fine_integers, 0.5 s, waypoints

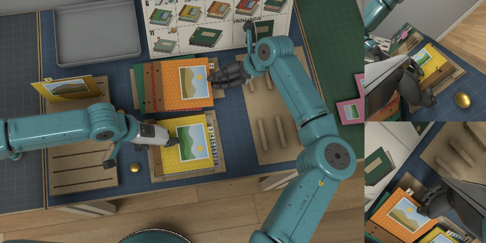R 596 -291 41, 4 88 -46, -1 -46 -89, 15, tips 15 32 124, 22 62 126, 4 62 125. L 430 -106 25, -6 0 -100, 0 100 0, 23, tips 16 -20 106, 16 -74 107, 6 -43 74. Base. Camera 199 -143 979, 29 -4 -95, -14 -99 0
59643,-29069,4113,-20530,365,-389,1501,1512,3199,12438,2154,6205,12572,439,6194,12549,43002,-10553,2529,-2,-30865,-29,2304,1611,-2049,10618,1646,-7356,10733,640,-4349,7362,0,0,0

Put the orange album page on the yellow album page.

59708,-27849,4253,-20530,365,-389,1456,1472,3174,12361,2145,6111,12482,442,6185,12542,43157,-10369,5186,-2,-30865,-30,2336,1604,-2047,10615,1619,-7362,10723,641,-4337,7338,1,0,0
